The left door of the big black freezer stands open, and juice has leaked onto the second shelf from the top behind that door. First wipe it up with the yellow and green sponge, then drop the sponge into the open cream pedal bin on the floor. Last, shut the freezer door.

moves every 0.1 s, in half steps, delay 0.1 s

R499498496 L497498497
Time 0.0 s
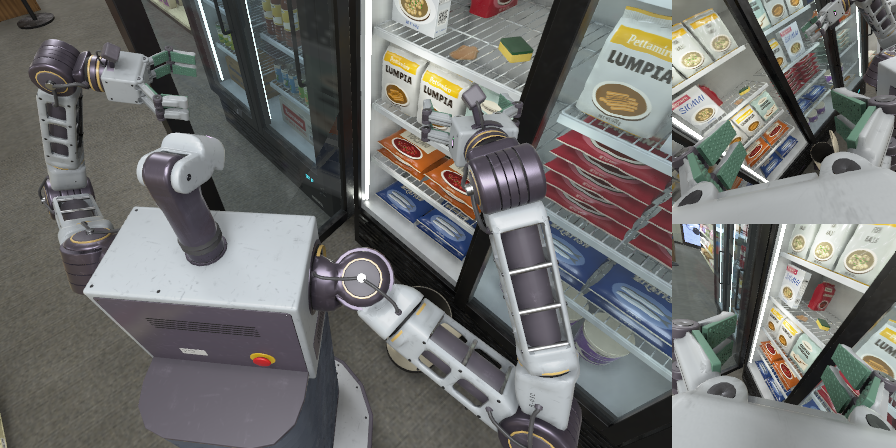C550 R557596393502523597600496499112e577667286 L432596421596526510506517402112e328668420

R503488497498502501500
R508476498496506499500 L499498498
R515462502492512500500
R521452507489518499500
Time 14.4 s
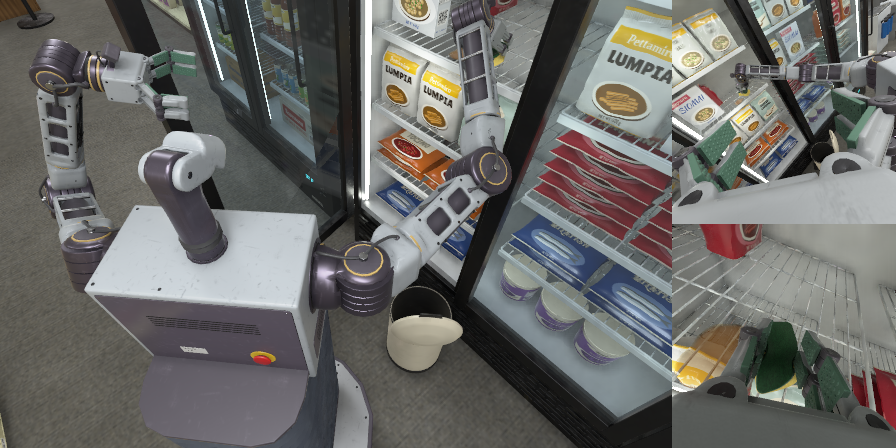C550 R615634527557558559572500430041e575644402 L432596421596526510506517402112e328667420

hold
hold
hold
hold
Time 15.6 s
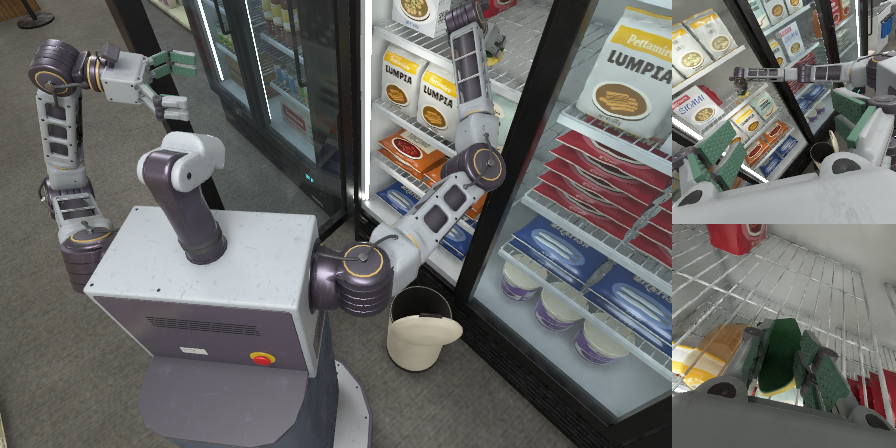C550 R612637531557558558571499430037e572644405 L432596421596526510506517402112e328667420

R451516557e440472547
R450510559e430470546
R452510554e424468549
R457510549e417468545
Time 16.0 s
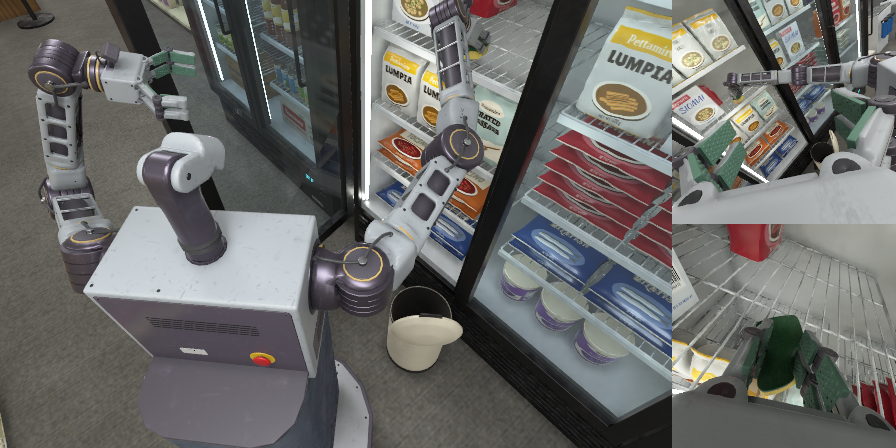C550 R604639542557558558571499430037e562638413 L432596421596526510506517402112e328667420

R457506541e414472542
R451506532e420478534
R453508517
R462506496
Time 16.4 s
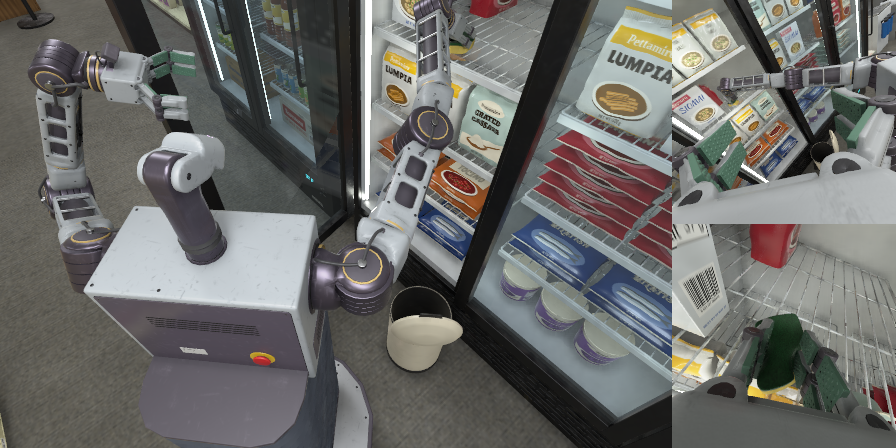C550 R595639551557558558571499430037e546632421 L432596421596526510506517402112e328667420

R470508481
R474508474
R481508468
R495506458
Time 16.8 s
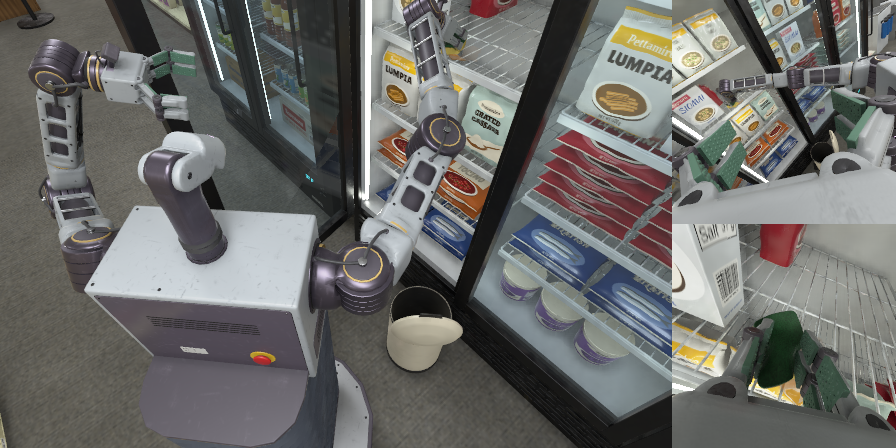C550 R589639548557557559572500430037e553635418 L432596421596526510506517402112e328667420

R515506446
R533508439
R547508438
R552508440
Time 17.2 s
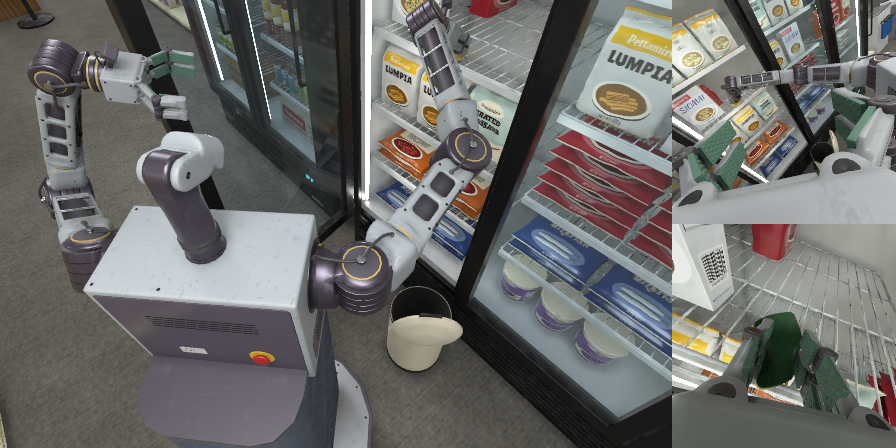C550 R592638538557557559572501430037e566639410 L431596421596526510506517402112e328667420

R552506438
R549500437
R545486430
R539466421
